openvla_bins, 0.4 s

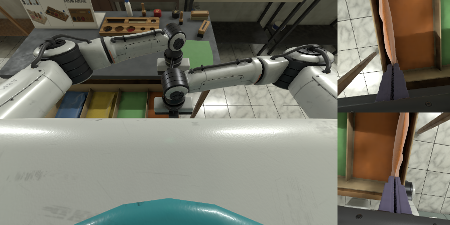R 19 35 519, 2 40 91, 100 -1 -2, 2. L 20 -131 593, 1 41 91, -100 0 1, 2. Base. Head 0 66. Camera 1258, 0 -41 -91

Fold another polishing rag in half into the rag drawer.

111 135 143 127 135 125 4 112 135 142 128 133 125 4 128 128 128 128 128
